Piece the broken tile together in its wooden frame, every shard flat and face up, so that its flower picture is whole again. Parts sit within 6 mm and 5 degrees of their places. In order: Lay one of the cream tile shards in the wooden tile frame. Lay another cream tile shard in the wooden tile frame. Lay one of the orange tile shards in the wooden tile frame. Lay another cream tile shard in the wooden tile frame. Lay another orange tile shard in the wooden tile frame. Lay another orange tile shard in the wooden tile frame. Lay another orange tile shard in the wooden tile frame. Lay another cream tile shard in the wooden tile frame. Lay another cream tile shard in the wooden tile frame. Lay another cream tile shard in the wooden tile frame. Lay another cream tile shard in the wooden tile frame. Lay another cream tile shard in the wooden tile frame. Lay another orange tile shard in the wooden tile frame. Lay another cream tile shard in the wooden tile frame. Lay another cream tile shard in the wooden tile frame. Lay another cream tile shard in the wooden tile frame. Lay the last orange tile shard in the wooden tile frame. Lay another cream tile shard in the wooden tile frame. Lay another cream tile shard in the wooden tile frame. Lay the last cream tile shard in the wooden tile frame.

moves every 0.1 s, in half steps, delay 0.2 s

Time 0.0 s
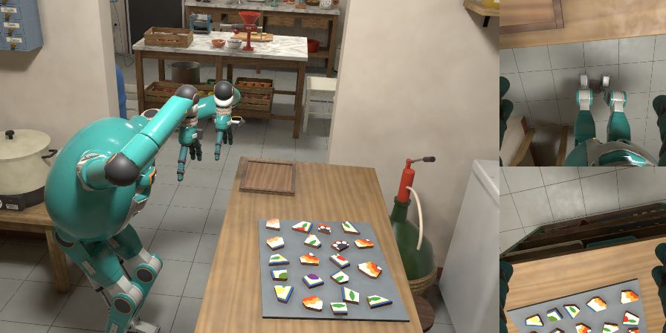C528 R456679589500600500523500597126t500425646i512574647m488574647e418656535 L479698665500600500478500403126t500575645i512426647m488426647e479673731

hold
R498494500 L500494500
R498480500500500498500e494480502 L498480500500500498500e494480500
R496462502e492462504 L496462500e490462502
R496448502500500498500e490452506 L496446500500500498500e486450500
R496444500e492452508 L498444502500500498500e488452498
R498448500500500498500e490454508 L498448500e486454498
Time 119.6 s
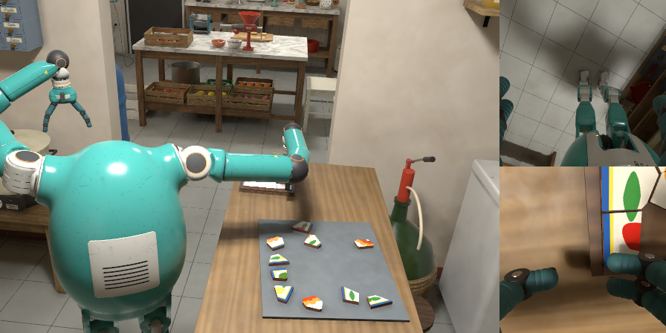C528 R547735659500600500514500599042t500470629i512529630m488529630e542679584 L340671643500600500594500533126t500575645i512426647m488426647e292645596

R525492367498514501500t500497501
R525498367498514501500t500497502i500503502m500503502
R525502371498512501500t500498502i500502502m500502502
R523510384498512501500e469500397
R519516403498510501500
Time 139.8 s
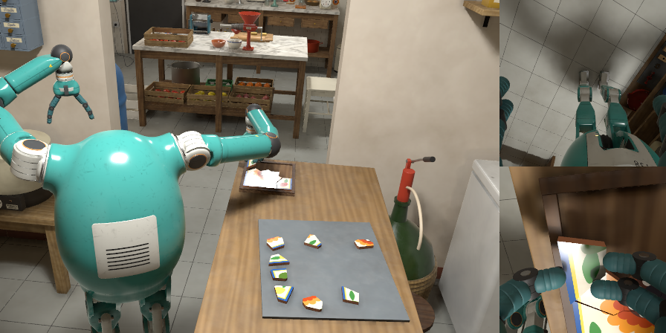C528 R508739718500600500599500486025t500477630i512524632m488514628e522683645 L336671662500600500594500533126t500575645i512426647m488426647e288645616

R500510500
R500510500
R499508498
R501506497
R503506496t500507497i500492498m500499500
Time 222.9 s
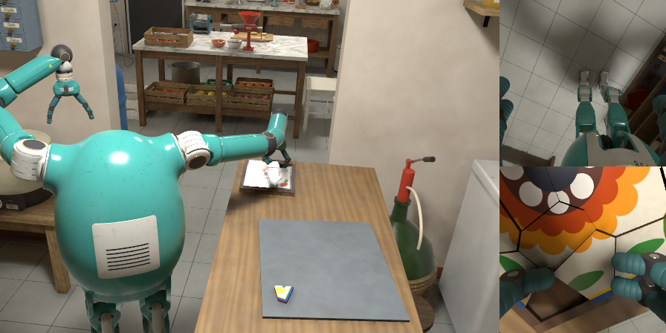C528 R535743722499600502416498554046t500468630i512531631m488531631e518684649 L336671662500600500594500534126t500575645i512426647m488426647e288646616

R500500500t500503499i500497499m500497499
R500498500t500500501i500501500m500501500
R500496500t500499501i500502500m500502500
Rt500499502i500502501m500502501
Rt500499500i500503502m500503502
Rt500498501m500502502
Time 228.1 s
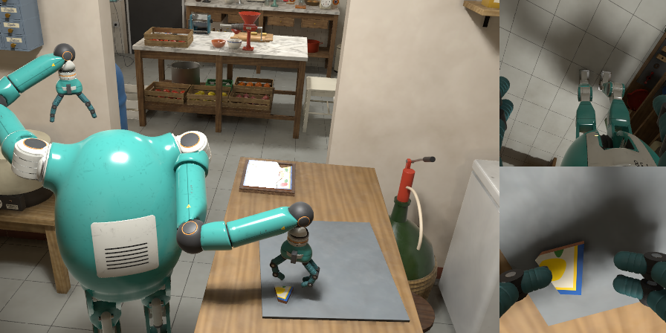C528 R539736521500600501595500470051t500465632i512533633m488533633e466694519 L341670670500600501596500529126t500575645i512426647m488426647e290646628

B528490467
R502504492500502500500 B512495485
hold
hold
hold
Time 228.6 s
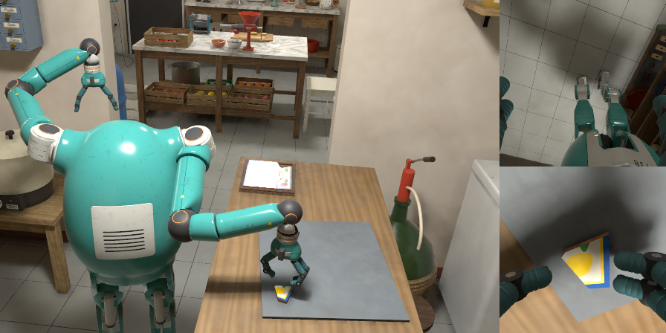C528 R534736522500600500592500460051t500465632i512533633m488533633e461694525 L352671690500600500598500519126t500575645i512426647m488426647e297646652

hold
hold
hold
hold
hold
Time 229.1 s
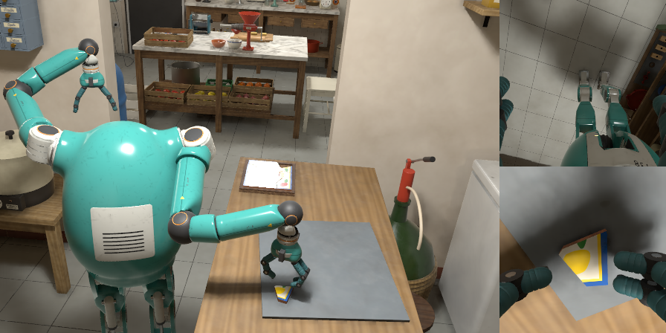C528 R534736522500600500592500460051t500465632i512533633m488533633e461694525 L351671690500600500598500519126t500575645i512426647m488426647e297646651

hold
R501516502
R502532503
R501538504
R500532503
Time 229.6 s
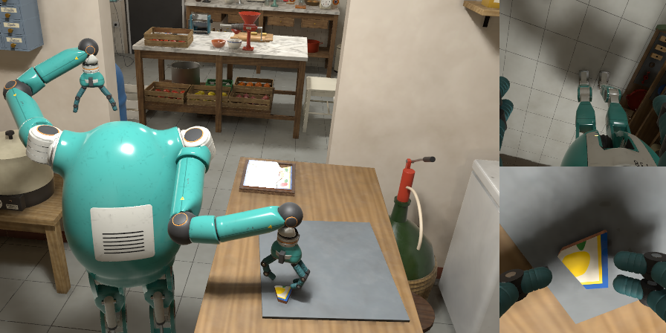C528 R534738522500600500592500460051t500465632i512533633m488533633e461695525 L351671690500600500598500519126t500575645i512426647m488426647e297646651

R500524500
R500516500t500504497i500496497m500496497
R500508500t500505497
Ri500496498m500501500
Rt500500501i500500501m500500501
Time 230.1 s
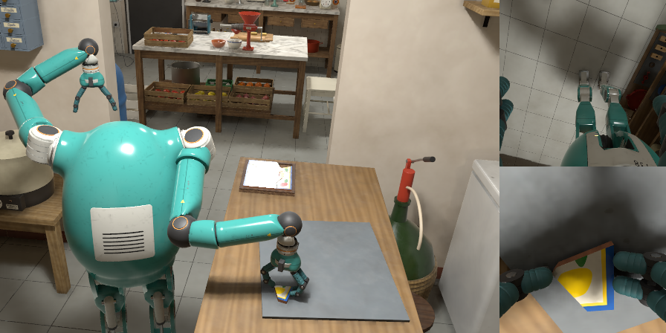C528 R534745523500600500592500460048t500467631i512532632m488532632e460698527 L351671690500600500598500519126t500575645i512426647m488426647e297646651

Rt500502501i500499501m500498500
Rt500501501m500497499
R500500500t500502499i500498499m500496498
hold
R500500500
R500498500t500503498i500498499
L500500500
R500496500t500504498
Rm500497499
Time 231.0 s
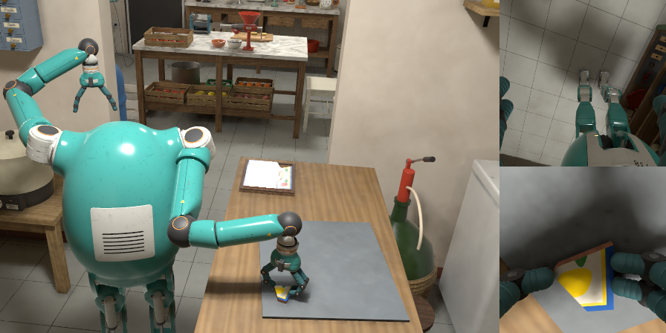C528 R534745523500600500592500460046t500467630i512530631m488531631e460698527 L351671690500600500598500519126t500575645i512426647m488426647e297646651

R502494499
R500490500t500505498i500496499m500496499
R500484503500498500500
R501482504t500506498i500495499m500495499
R502480513500496500500
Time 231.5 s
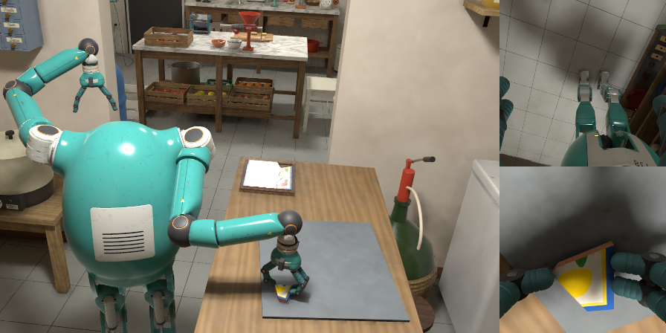C528 R534743523500600499592500460046t500468630i512531631m488531631e460698526 L351671690500600500598500519126t500575645i512426647m488426647e297646651

R503480525500494500500t500507497i500494498m500494498
R503482539501490502500
R504484551501486502500
R506484561500484500500
R505486567500482500500
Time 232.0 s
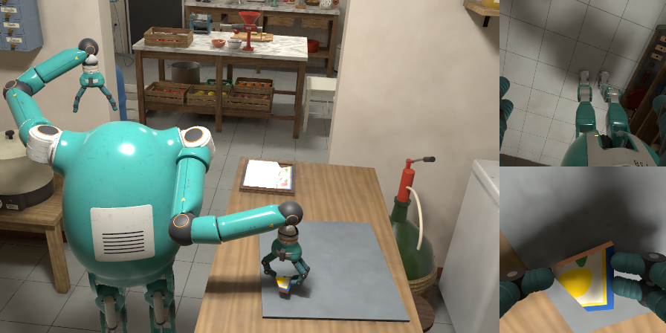C528 R534738530500600500594500467046t500468630i512531631m488531631e462696525 L351671690500600500598500519126t500575645i512426647m488426647e297646651

R505488574500480500500e525512504
R507490580502480499500
R509492586503478500500
R507492590501476502500
R507492597500474500500
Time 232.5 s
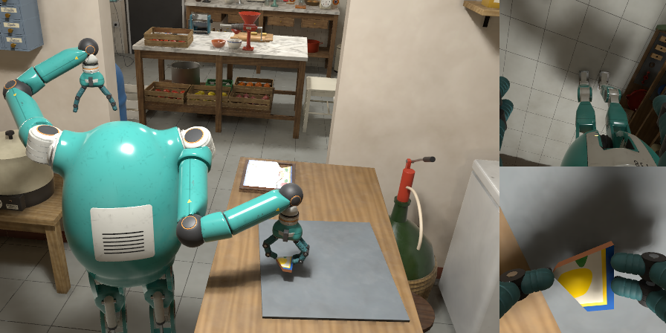C528 R536734550500600500599500484046t500468630i512531631m488531631e470698527 L351671690500600500598500519126t500575645i512426647m488426647e297646651

R508494602500472500500
R507496607501472502500e574514526
R509494614501470502500e583500528
R509494621500468500500e593482528
R507496625502468499500e599488541
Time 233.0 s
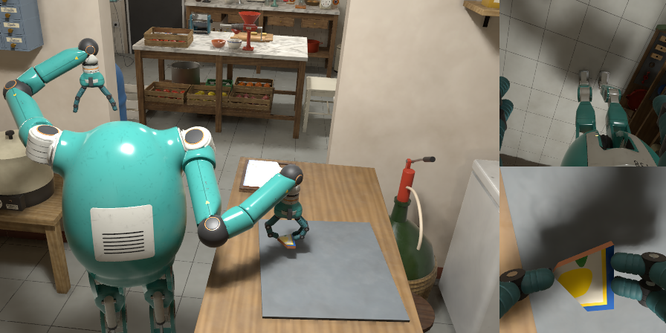C528 R538733578500600500599500510046t500468630i512531631m488531631e488699532 L351671690500600500598500519126t500575645i512426647m488426647e297646651

R507496625503468500500e603480550
R508496626500468500500e607472562
R506498627500466500500
R507498629503466500500e593478588
R508498626503468500500e586464589
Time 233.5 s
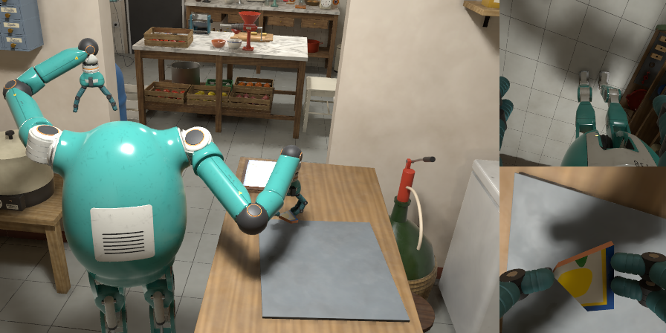C528 R540732608500600499593500537046t500468630i512531631m488531631e511694543 L351671690500600500598500519126t500575645i512426647m488426647e297646651

R507500625502468499500
R505500626502466499500
R505502626500466500500e556468612
R505502626501466502500e547450613
R504502624503468500500e535456612
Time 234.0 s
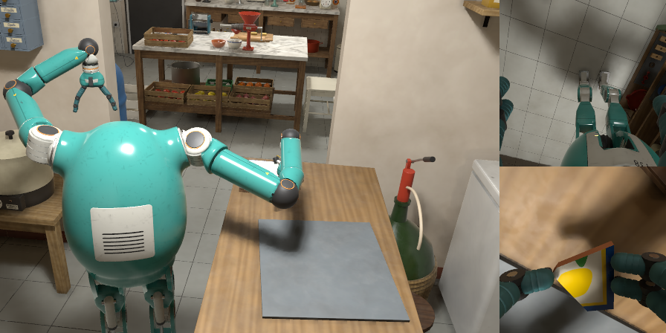C528 R541732643500600499576500564046t500468630i512531631m488531631e534688571 L351671690500600500598500519126t500575645i512426647m488426647e297646651

R503504623502468499500e521480617
R500504619502468499500
R501508616503468500500
R503508613503470500500
R505506601503474500500t500508498m500493498
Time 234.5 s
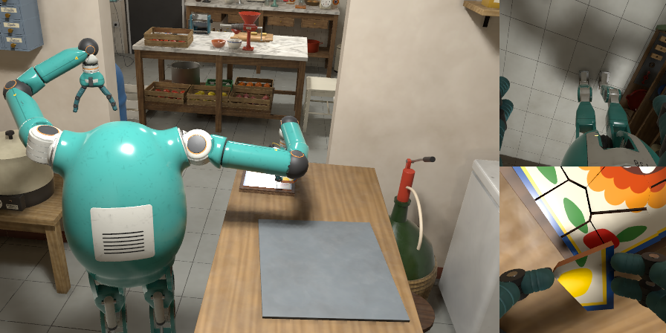C528 R542733677500600499553501585046t500468630i512531631m488531631e543678603 L351671690500600500598500519126t500575645i512426647m488426647e297646651

R504506590502476499500
R502508584502478499500
R502508584503478500500
R501512585503478500500
R500514583502478499500
